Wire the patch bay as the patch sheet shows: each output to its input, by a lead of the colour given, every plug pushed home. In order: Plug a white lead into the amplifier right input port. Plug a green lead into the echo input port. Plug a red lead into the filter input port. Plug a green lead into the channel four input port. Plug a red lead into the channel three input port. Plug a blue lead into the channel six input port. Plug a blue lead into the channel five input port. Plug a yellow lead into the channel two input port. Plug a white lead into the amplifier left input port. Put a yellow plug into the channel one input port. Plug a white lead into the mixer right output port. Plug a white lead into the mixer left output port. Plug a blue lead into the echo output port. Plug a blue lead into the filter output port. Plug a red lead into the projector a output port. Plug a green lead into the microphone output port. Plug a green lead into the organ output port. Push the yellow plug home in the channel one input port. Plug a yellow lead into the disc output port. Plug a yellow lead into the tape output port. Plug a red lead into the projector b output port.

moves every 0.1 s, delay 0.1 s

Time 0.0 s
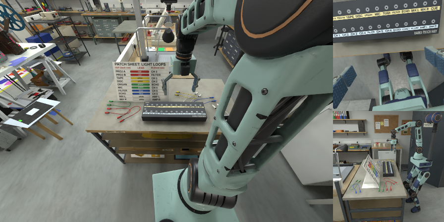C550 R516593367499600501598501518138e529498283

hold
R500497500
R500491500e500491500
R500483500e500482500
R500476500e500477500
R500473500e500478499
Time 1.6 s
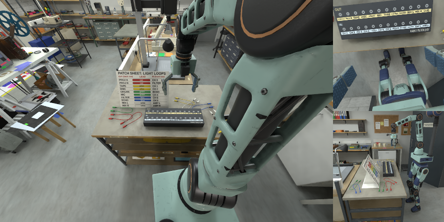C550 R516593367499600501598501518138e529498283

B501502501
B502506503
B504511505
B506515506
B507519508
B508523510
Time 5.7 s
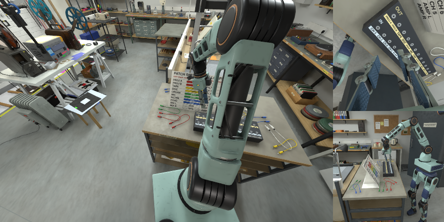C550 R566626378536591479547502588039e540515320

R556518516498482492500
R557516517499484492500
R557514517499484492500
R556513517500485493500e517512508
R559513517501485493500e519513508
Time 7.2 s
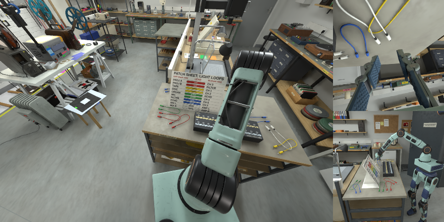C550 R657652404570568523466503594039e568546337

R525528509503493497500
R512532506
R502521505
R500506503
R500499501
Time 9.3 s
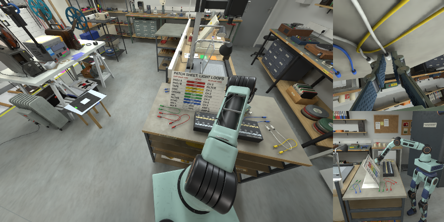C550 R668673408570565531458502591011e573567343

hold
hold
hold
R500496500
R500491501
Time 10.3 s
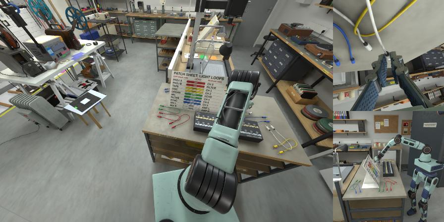C550 R668660408570564531458501591010e571555340

R500456498
R499455499
R499455499
R499455500
R500455500
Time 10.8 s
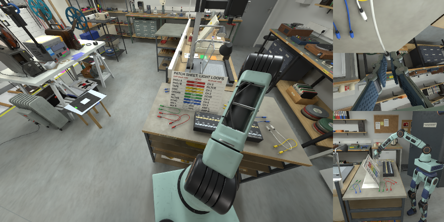C550 R668635408570564531458502591010e572538330

R500456500
R500454500
R500454500
R500455500
R500455500
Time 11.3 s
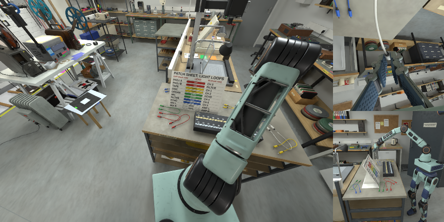C550 R668611408570565531458502591010e573528320

R500453500
R500453500
R500455500
R500455501
R500454502e502494491
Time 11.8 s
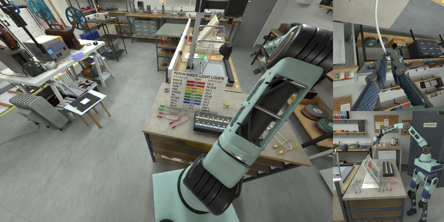C550 R667586408570565531458502591010e572522313

R500456501
R500459500
R500464500
R499470500
R500481500
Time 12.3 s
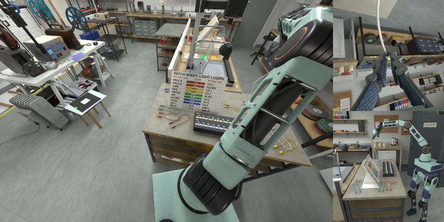C550 R667564408570565531458502591010e572521311

R500488500
R500494500
hold
hold
hold
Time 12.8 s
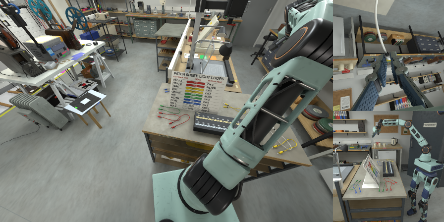C550 R667560408570565531458502591010e572521311

hold
hold
hold
hold
hold
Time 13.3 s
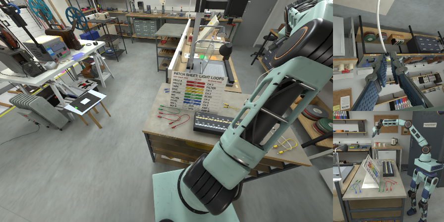C550 R667560408570565531458502591010e572521311

R500500498
R500500494499502501500
R500500488499504502500
R499501483499506503500
R499501476499508504500
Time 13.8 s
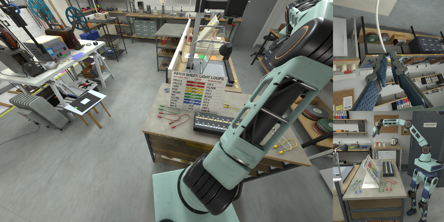C550 R667560404570566528462502592010e571520310

R499502470498510505500
R499503463498512507500
R498503458498514508500
R498504452498517509500
R498503447498519509500
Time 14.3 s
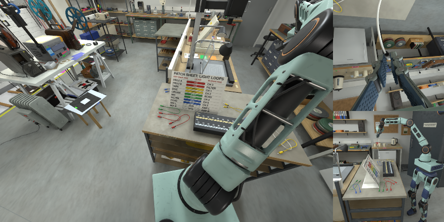C550 R666561385566574511482501598010e569515305

R498504442499520510500
R497504439500521511500
R497504438501521512500
R497504437501522512500
R498504438502521511500e506497481
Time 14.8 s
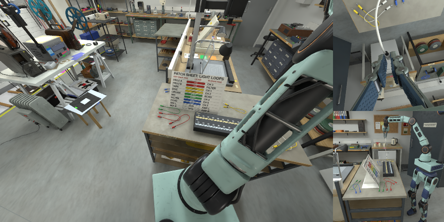C550 R665563353551586489520500598010e569511296

R499504438503521511500e507497480
R499504438504521510500e505496480
R498504437504522510500
R497505437505522510500
R497505440506521509500
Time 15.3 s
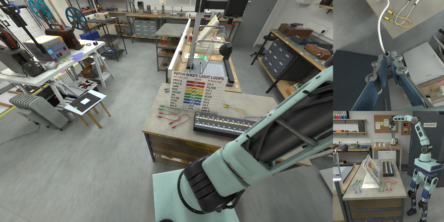C550 R663566320527594481556501583010e571509285

R496506444507521508500
R495507449508521508500
R495511454509523507500
R494515460509523507500
R493518468510523506500
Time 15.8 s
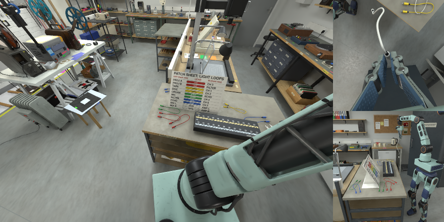C550 R661570292507599489585500553010e572508275

R492520474511525505500
R490524480512526504500
R489527486513525503500
R488531494513526501500
R487534499513527500500
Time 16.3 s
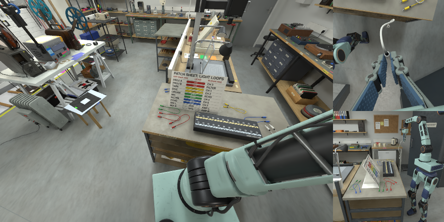C550 R656583281498599511600501509010e568505267

R486535503514527498500
R487536505514527497500
R487537505514528496500
R488536506513527494500
R488535507512527493500
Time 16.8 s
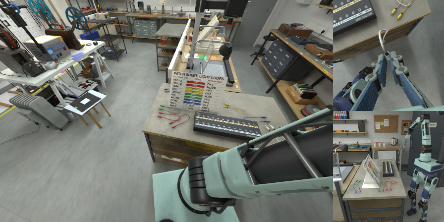C550 R649603284515593534591500459010e557501265

R489534508511525492500
R491533511509521492500
R493529514507517493500
R496526517505513494500
R498522518504509495500
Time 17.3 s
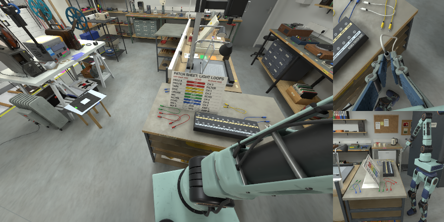C550 R645620290542582538567500426010e554500264

R500520521503506496500e515505495
R501519527503503496500e520507499
R502519533503500497500e523508509
R505517538502497498500e525510515
R508515542501494498500e526511515
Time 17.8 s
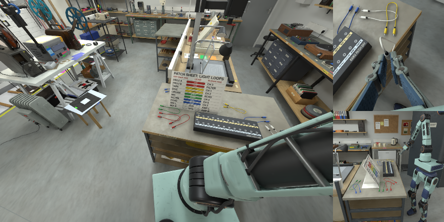C550 R645631304550577539562500422010e565504267

R510513544501491499500
R510512545501488499500
R509513543501487499500
R509514539500488500500e527518505
R508515536500489500500e527519502
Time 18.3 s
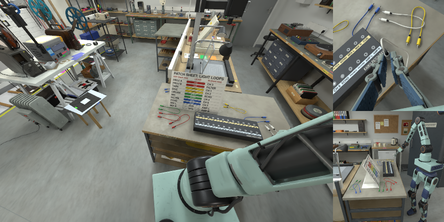C550 R649639327542577549576499435010e579512272

R507516531501489500500
R506516527501490500500
R505515523500492500500
R503514518500493499500
R502513513501494499500
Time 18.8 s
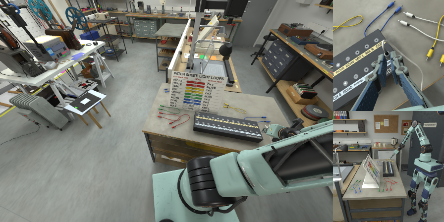C550 R653648343532577555587500450010e591522274

R503512508501496500500
R502510505500497500500
R501508503
R500506501
hold
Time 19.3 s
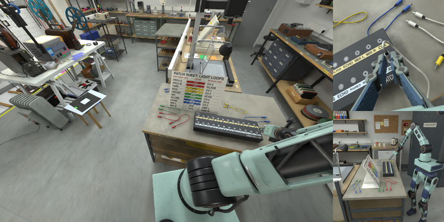C550 R653654346529576558589499455010e596526276

R500502499
hold
hold
hold
hold
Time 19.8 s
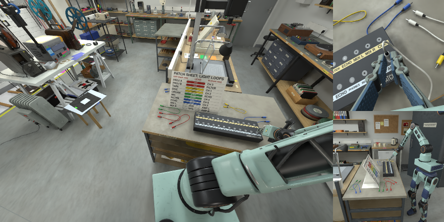C550 R653655346529576558589499455010e596526276

hold
hold
hold
R499501501502500499500e501501499
R499502500503500497500e502502501
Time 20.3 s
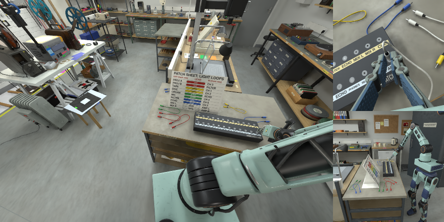C550 R653654346529576558589499455010e596527276

R500503499
R500504500
R500506501
R500506501e501503509
R500504500
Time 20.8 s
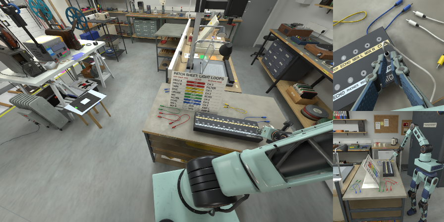C550 R653657346531574560589498455010e597528278

hold
hold
hold
hold
hold
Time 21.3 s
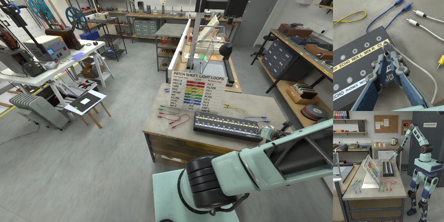C550 R653657346531574560589498455010e597528279

R500502500
R500506500
R500511500e503506511
R500514500e503507514
R500515500e503508513
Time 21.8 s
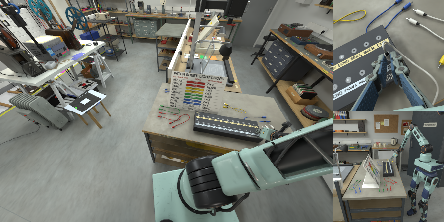C549 R653659346532573561590498455010e598530282

R500513500
hold
hold
hold
hold
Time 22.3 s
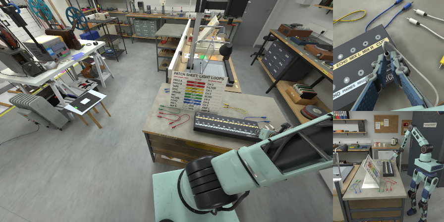C549 R654660346532572561589498455010e598530284

hold
R500506499
R500501500
hold
R500501500499500500514
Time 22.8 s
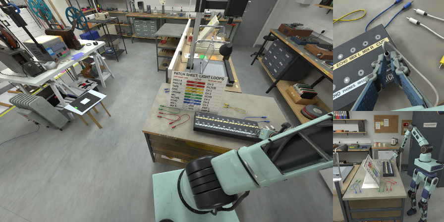C550 R653660346531574560589498455010e597529283

R500501499499500500511
hold
hold
R499498499
R496490494
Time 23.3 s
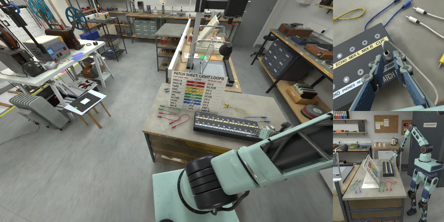C550 R653660346531574559589498455021e597529283

R492481487
R488474479
R486472474e479475478
R484469471
R484470471
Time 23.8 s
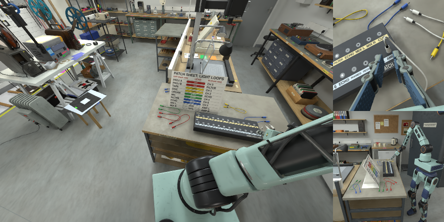C550 R648648336532574559589497455021e586517275

R489481481
R496494494
hold
hold
hold
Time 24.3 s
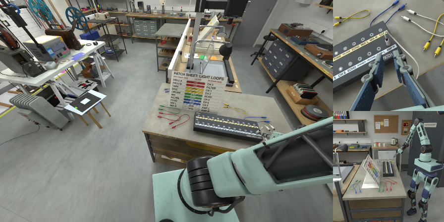C550 R644641329532574559589498455021e581513272

hold
hold
hold
B500501500
B502504500
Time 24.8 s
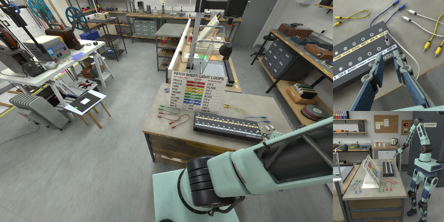C550 R644641329531574559589498455021e581513272

B503508500
B505512500
B507516500
B508520500
B509524500
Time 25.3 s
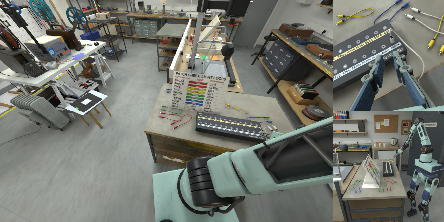C550 R644641330531574559589498455021e579513272

B511527500
B512530500
B513533500
B514534500
B515536500
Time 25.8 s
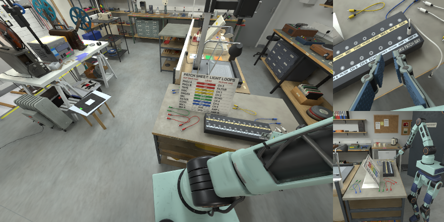C550 R644641330531574559589498455021e579513272

B515537500
B515537500
B515538500
B515538500
B515538500
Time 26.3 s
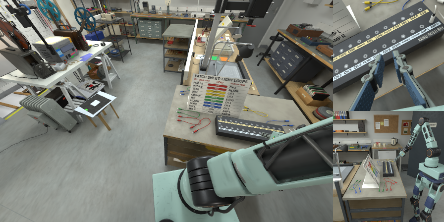C550 R644641329531574559589498455021e579513272

B515538500
B514535500
B513533500
B513532500
B512529500
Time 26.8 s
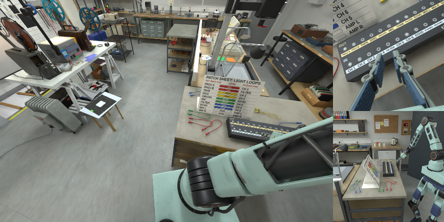C550 R644641329531574559589498455021e579513272

B511526500
B509522500
B507519500
B506515500
B505511500
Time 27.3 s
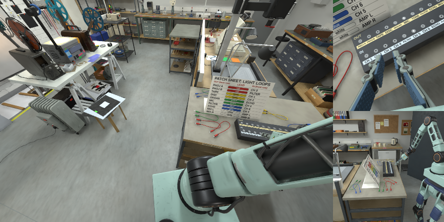C550 R644641329532574559589498455021e580513272

B503507500
hold
hold
hold
hold
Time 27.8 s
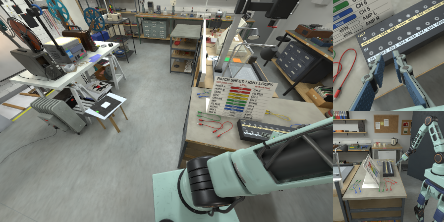C550 R644641329531574559589498455021e581513272

hold
R501507496497498501518
R500515493494497503500
R492526492491496507500
R482532493489497511500
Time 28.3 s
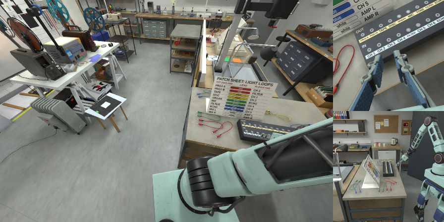C550 R644646328527578556591498458036e584515273

R470532500489500515500
R460524510490503517500
R453516520491506518500
R452509526493508518500
R452504531493511519500
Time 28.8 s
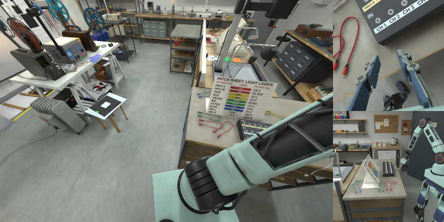C550 R624659332503591541587517454039e582517291

R454501534493513520500
R455499539492515521500
R457498541491517522500
R460496543490519523500
R463495545489521524500
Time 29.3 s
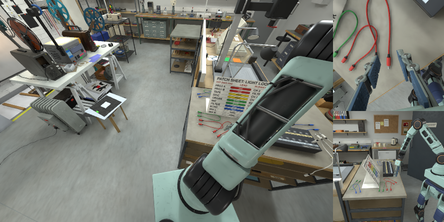C550 R600659352477593529560537429039e572521312

R465494547487523525500
R466494549486524527500
R469496547484525527500
R472498544483525527500
R475502540483524526500
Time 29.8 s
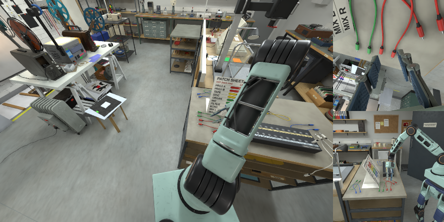C550 R582656377446581521506529404039e571537329

R478507535484522524500
R483514527488517518500
R488519519492511512500
R495518510497506506500
R499513504500503502500
